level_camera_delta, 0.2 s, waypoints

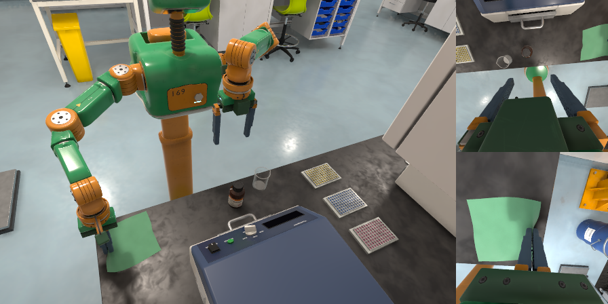R -279 717 325, 0 99 -12, -89 -5 -44, 2. L 45 463 533, 0 100 0, -91 0 -41, 80. Camera 735, 5 70 71, 100 -7 0

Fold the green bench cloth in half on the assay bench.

R506490504497500506498 L500500500
